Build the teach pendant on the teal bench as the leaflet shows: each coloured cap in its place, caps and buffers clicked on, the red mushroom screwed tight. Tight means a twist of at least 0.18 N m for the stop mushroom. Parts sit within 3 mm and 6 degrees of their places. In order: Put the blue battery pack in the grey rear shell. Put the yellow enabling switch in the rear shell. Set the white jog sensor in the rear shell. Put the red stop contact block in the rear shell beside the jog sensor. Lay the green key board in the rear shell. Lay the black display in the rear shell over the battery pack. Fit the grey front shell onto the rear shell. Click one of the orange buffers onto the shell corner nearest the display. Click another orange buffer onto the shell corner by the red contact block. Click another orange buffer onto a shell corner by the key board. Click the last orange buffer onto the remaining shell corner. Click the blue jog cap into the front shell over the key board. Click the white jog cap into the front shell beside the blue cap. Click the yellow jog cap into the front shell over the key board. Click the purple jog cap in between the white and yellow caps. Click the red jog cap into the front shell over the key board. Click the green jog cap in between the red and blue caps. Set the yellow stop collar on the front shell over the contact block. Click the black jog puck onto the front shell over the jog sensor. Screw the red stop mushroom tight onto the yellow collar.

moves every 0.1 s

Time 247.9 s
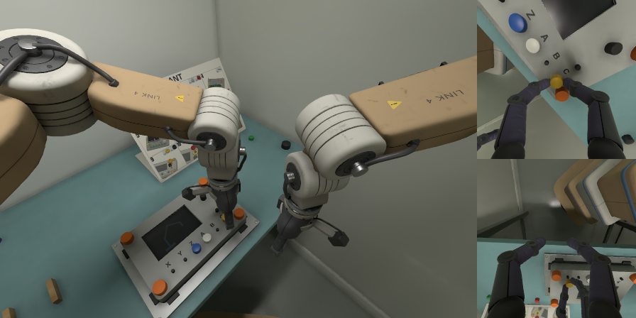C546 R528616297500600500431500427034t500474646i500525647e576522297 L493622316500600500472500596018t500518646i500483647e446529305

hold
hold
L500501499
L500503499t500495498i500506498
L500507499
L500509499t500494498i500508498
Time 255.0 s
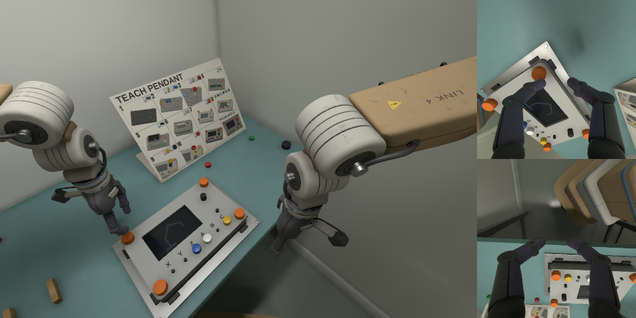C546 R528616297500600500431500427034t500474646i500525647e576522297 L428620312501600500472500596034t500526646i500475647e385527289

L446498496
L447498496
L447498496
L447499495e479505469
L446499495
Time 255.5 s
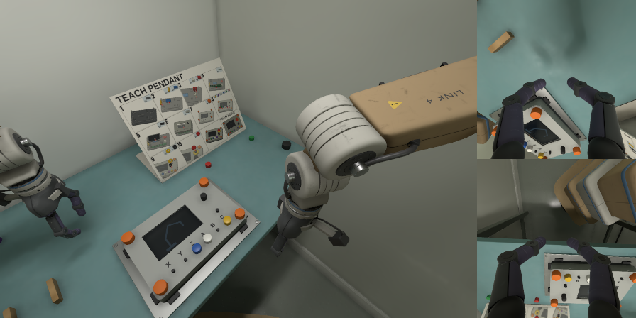C546 R528616297500600500431500427034t500474646i500525647e577522297 L399620310501600500472501596034t500526646i500475647e369530270

L447498496
L448498496
L447498497
L446498496
L447498496
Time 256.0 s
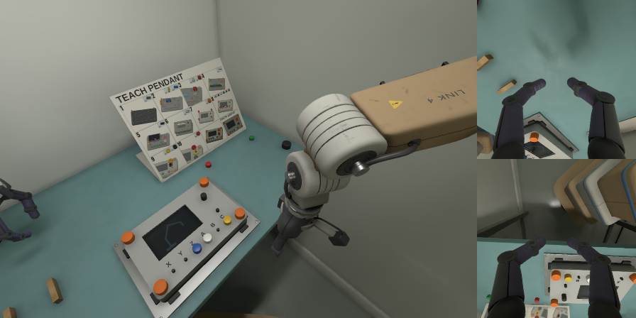C546 R528615297500600500431500427034t500474646i500525647e577522297 L370620308501600500472501596034t500526646i500475647e363535258

L447497496
L447497497
L449499497
L454503497
L460507498
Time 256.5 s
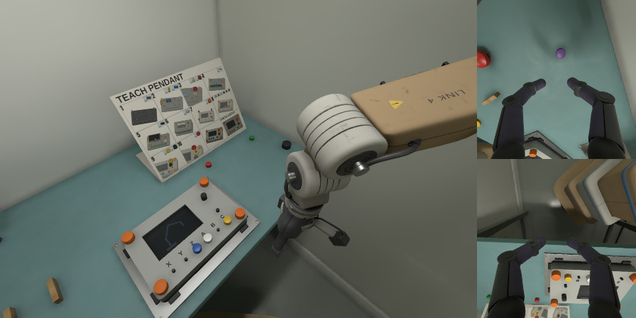C546 R529615297500600500431500427034t500474646i500525647e577522297 L343620306502600500472501596034t500526646i500475647e364536260

L475509499
L489508500
L498504500
hold
hold
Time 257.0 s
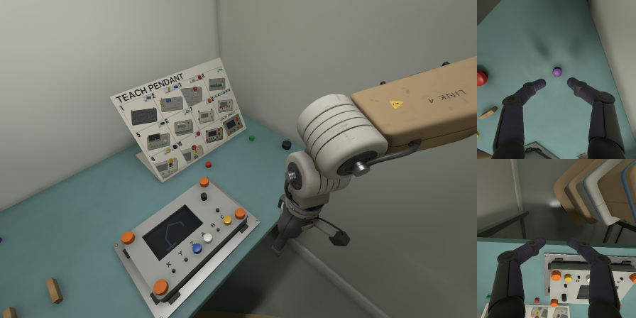C546 R529615297500600500431500427034t500474646i500525647e577522297 L336624305500600500472500596034t500526646i500475647e365537264

hold
hold
L502498499
L503498500
L504497500
L503497499
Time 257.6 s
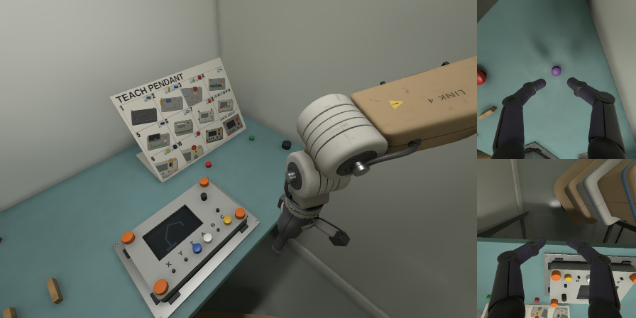C546 R529616297500600500431500427034t500474646i500525647e577522297 L336624306500600500472500596034t500526646i500475647e366537264

hold
hold
L502507498
L502516498
L501523498
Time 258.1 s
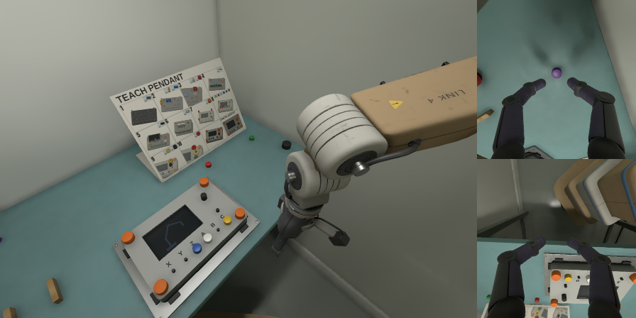C546 R529615297500600500431500427034t500474646i500525647e577522297 L336629306500600500472500596034t500526646i500475647e366538264

L501524498
L501521498e504516506
L501515498e503513505
L501507498
hold
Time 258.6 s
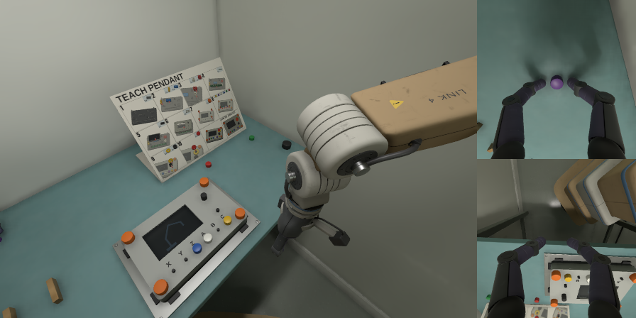C546 R529615297500600500431500427034t500474646i500525647e577522297 L336638306500600500472500596035t500526646i500475647e367544266

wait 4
Li500501500
L501499497i500501499
hold
hold
hold
Lt500494500i500504501
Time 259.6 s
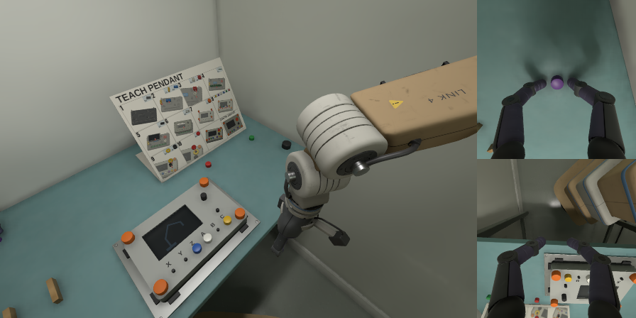C546 R529615297500600500431500427034t500474646i500525647e577522297 L336638306500600500473500596034t500526646i500476646e366544266

L502498498
Lt500494500
Lt500494500i500505500
Lt500494500i500506500
Lt500494500i500506500
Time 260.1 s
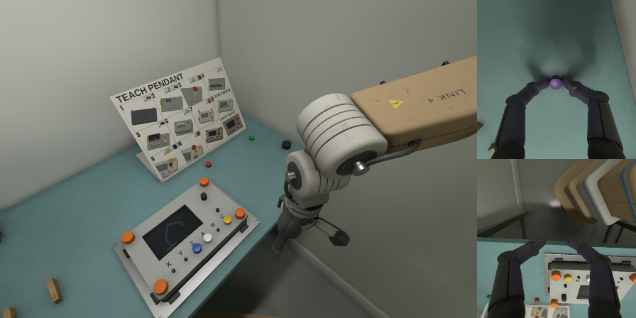C546 R529615297500600500431500427034t500474646i500525647e577522297 L336638306500600500472500596019t500517646i500481647e366544266

Lt500498499i500503499
Lt500497498i500505498
L503494499
L505485500
L516481503
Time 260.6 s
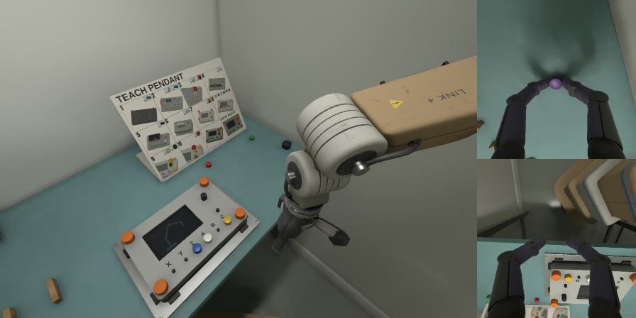C546 R529615297500600500431500427034t500474646i500525647e577522297 L337636306500600500472500596018t500516646i500482647e366542265

L533482507
L546486510
L554490512
L555493512
L556494512
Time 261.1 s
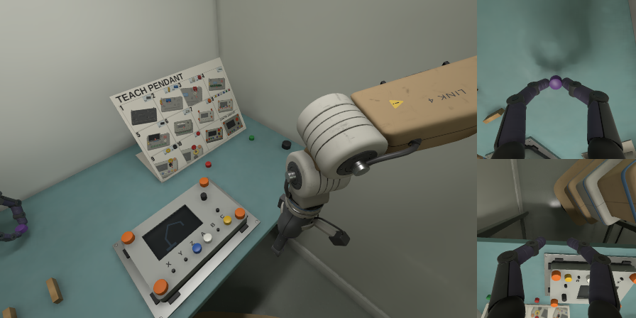C546 R529615297500600500431500427034t500474646i500525647e577522297 L359630312499600500472500596018t500516646i500482647e365540262

L557494513
L556494512
L556494511e514495525
L556493509e515494526
L557493507e519492528
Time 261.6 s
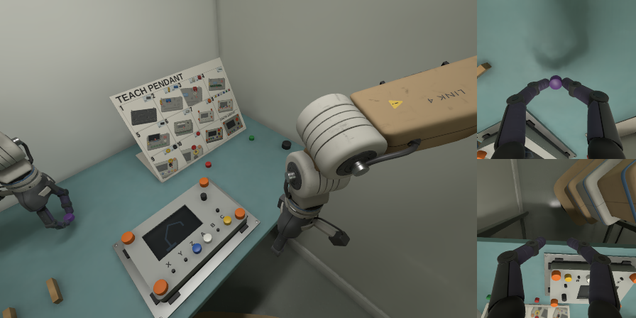C546 R528615297500600500431500427034t500474646i500525647e577522297 L389627318499600500472500596018t500516646i500482647e370538273

L557493505e521490529
L557493504
L556494501e527492529
L556494499e531491529
L556493497e532492527
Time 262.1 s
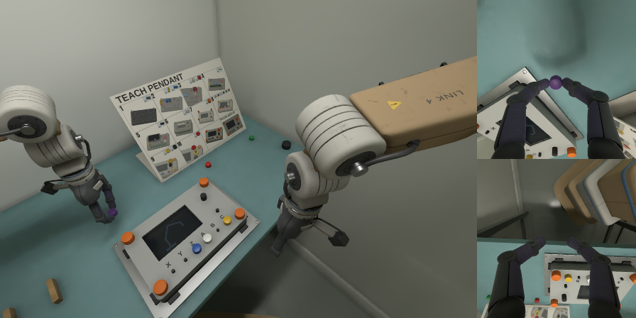C546 R528616297500600500431500427034t500474646i500525647e576522297 L418625321499600500472500596018t500516646i500482647e383533288

L557494495e534495526
L556494493e539494525
L557493492e541489523
L556493490e543491520
L555494488
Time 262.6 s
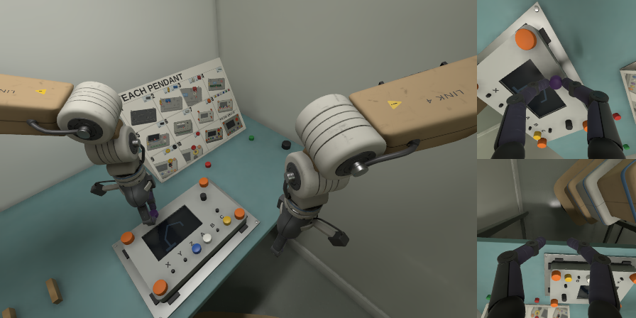C546 R528615297500600500431500427034t500474646i500525647e576522297 L448622318500600500472500596018t500516646i500482647e403528301

L555494488
L555494487
L556494487e554491507
L553495488e552490503
L551497489
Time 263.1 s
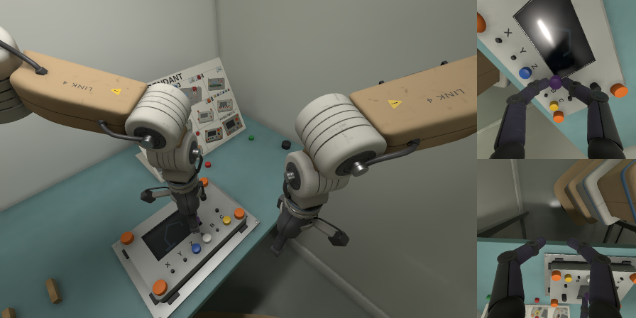C546 R528615297500600500431500427034t500474646i500525647e576522297 L476620312499600500472500596018t500516646i500482647e429525306

L540502490
L521506494
L507506498
L501503499
hold
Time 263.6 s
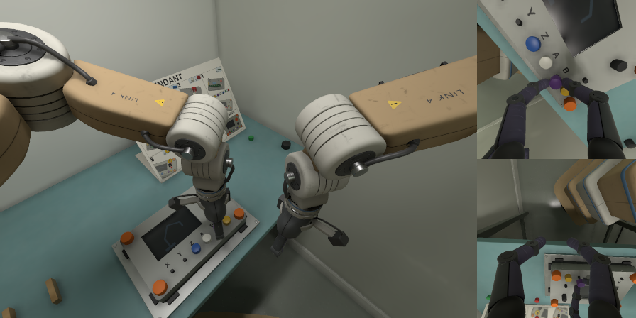C546 R528616297500600500431500427034t500474646i500525647e576522297 L487622309500600500472500596018t500516646i500482647e440528306

hold
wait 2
L499499499
L498499499
hold
hold
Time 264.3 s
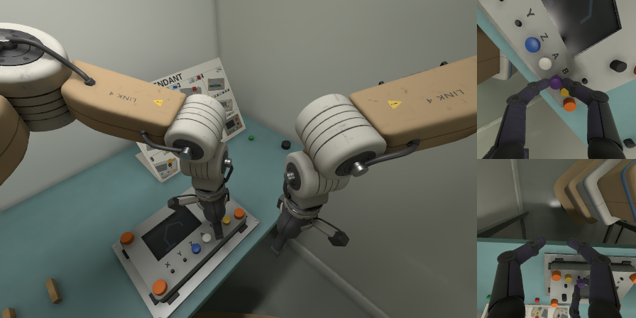C546 R528616297500600500431500427034t500474646i500525647e576522297 L487622310500600500472500596018t500516646i500482647e440528306

hold
L500502499t500495499i500509497
L499505499t500491497i500515494
L499509499t500490496i500517493
L499510499t500489496
L500506499
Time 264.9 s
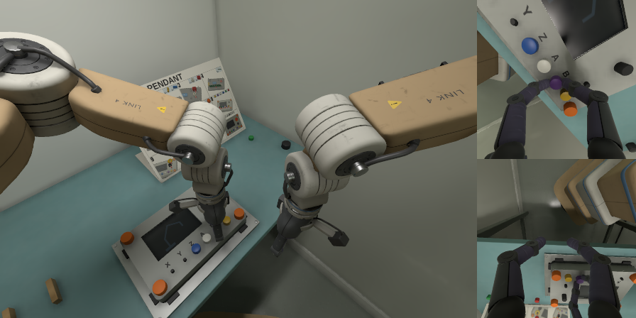C546 R528616297500600500431500427034t500474646i500525647e576522297 L487626310500600500472500596016t500516646i500483646e440531306

L500501499
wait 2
Lt500495498i500508497
L500498499t500499500i500501500
Lt500502500i500498500
L500497499t500504500i500496500
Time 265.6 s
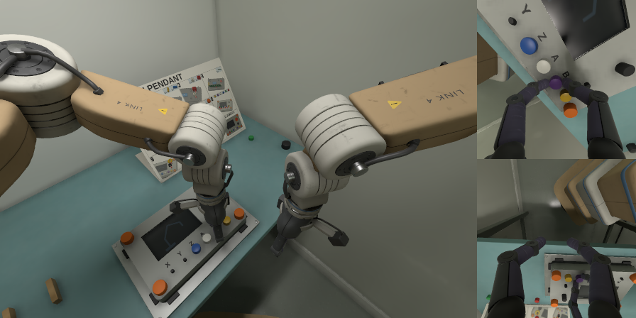C546 R528616297500600500431500427034t500474646i500525647e576522297 L487626310500600500472500596019t500517646i500481646e440531306

L500491497t500509500i500493500
L500486495t500508500i500493500
L503488487t500505500i500497500
L506494479i500499500
L505502482
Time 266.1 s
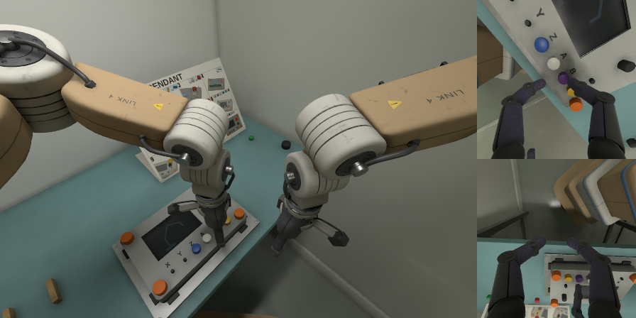C546 R528616297500600500431500427034t500474646i500525647e576522297 L488622305500600500472500596034t500526646i500475646e441529306

L502508492
L500510497
L500511498
L500511497
L500509497
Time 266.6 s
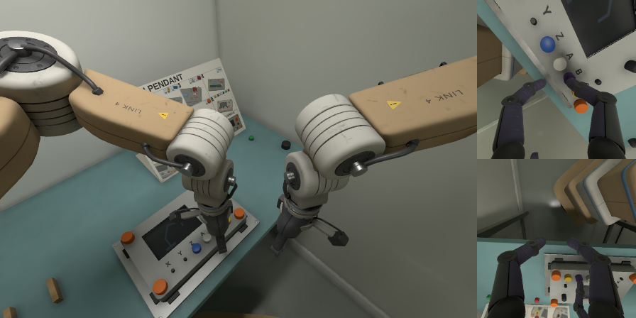C546 R528616297500600500431500427034t500474646i500525647e576522297 L489624304500600502472498596033t500524644i500475646e442530307

L500502497
L499495500t500502503
L496494510
L494496518
L495505514t500500499
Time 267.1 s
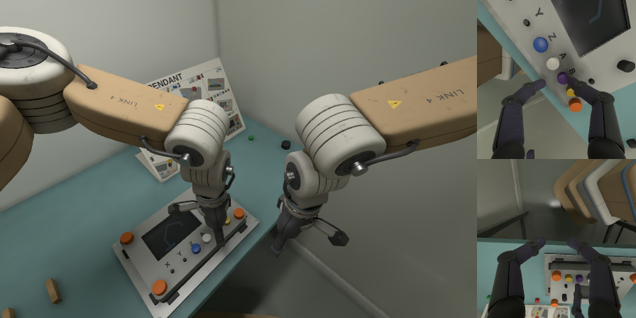C546 R528616297500600500431500427034t500474646i500525647e576522297 L488623308500600500472500596035t500526647i500475646e440529306

L497512507t500499499e500505501
L499510501e503503500
Le501501500
L500499499
hold
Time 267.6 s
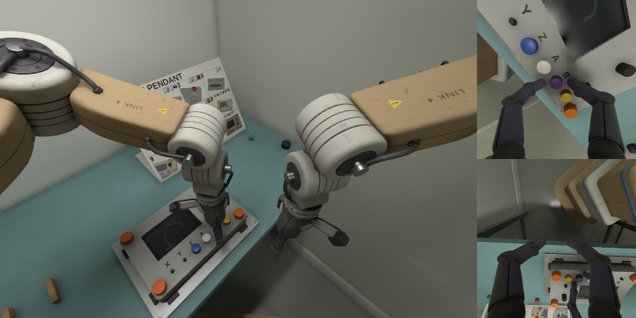C546 R528615297500600500431500427034t500474646i500525647e576522297 L487626310500600500472500596034t500526646i500475646e440530306

Lt500495500i500504500
hold
Lt500495500i500504500
Lt500495500i500504500
Lt500495500i500504500
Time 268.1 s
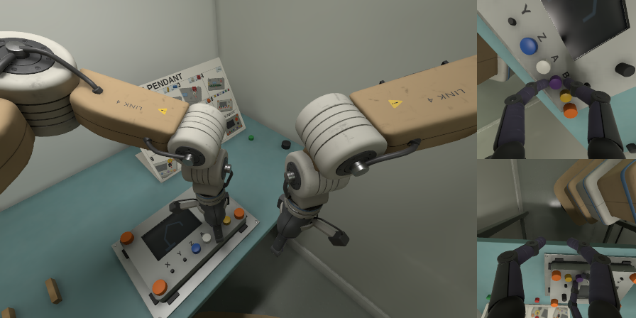C546 R528615297500600500431500427034t500474646i500525647e576522297 L487626310500600500472500596022t500518646i500480646e440530306

Lt500495500i500504500
Lt500495500i500505500
Lt500497499i500504499
Lt500493497i500510496
Lt500490495i500516493
Lt500489495
L500497499t500488495i500516494
L500496499t500489496
L500496499
hold
